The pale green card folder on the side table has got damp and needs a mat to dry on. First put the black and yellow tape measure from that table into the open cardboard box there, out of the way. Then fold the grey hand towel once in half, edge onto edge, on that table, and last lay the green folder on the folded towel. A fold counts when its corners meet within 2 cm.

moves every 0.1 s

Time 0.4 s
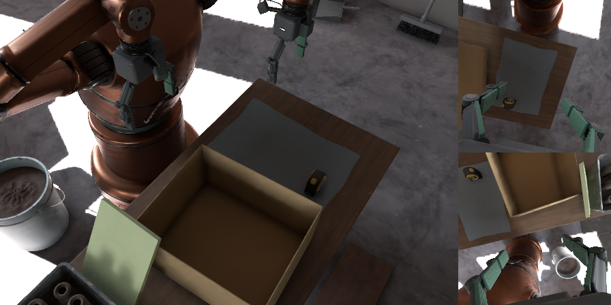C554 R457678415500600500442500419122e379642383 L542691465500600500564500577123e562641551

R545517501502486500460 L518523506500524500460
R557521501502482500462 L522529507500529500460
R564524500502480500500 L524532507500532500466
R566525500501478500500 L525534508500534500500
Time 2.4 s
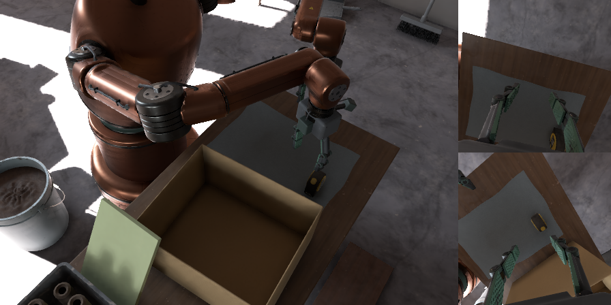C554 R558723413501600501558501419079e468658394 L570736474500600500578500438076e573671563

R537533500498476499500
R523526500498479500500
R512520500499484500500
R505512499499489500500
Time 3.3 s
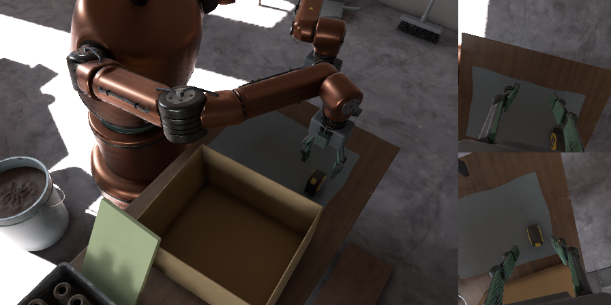C554 R566733413500600500577500436079e477666400 L570736474500600500578500438075e573671563

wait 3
R500508500
R500519500
R500531500500499500500
R500538500e502518497
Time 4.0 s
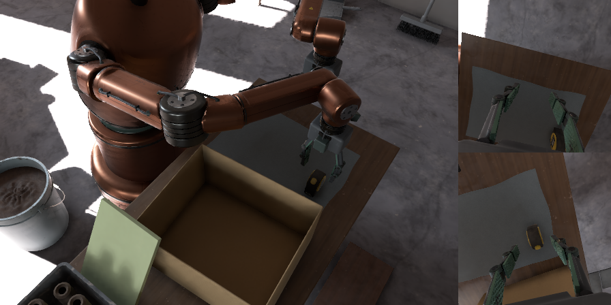C554 R566739413500600500577500437079e477669399 L570736473500600500578500438075e573671563

R500540500501498500500e503518498
R500538500
R500533499
R500526500500499500500
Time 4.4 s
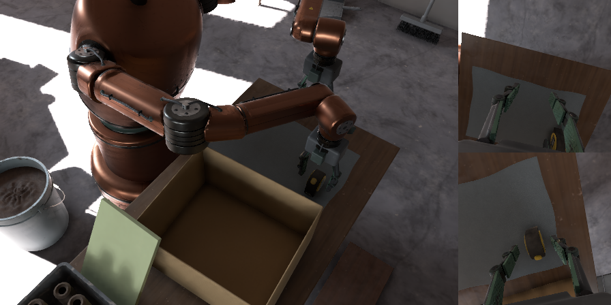C554 R566751413500600501578501438079e478675398 L570736473500600500578500438075e573671563

R500515500
R500507501
hold
hold
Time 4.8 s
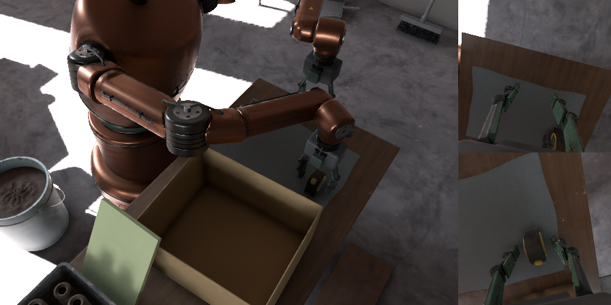C554 R566754413500600500579500438079e478677398 L570736473500600500578500438075e573671563

hold
R499499500500500500460
R499499500500500500460
R500499500500500500460
R500499500500500500460
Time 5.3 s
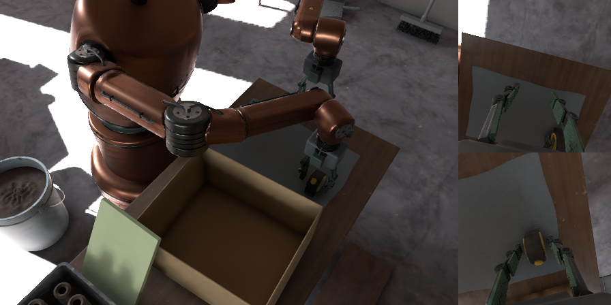C554 R566754413500600500579500438062e478677398 L570736473500600500578500438075e573671563

R500500500500500500460
R500500500500500500460
R499500500500500500460
R500499500500500500460
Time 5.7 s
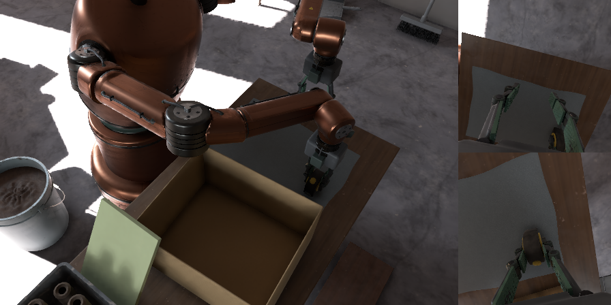C554 R566754413500600500579500438031e479677398 L570736473500600500578500438075e573671563

R499499500
hold
hold
hold
R499488500
